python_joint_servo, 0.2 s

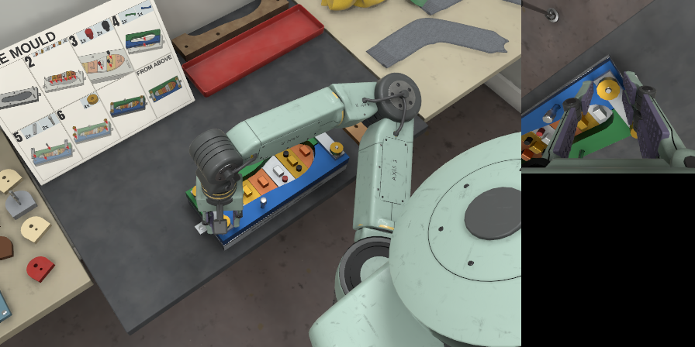R joints 51 103 -67 133 -65 98 -60, 529 99 87, 0 0 -100, 56 83 0, 39. Torso joints 580. Base. Camera 143 312 1038, 39 -31 -87, -60 -80 2
arm.servo_j([0.896, 1.789, -1.169, 2.314, -1.136, 1.705, -1.054])
arm.gripper.move(0.039)
torso.move(0.580)
base.move(0.000, 0.000, 0.000)

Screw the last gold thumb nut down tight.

arm.servo_j([0.892, 1.782, -1.162, 2.311, -1.135, 1.716, -1.565])
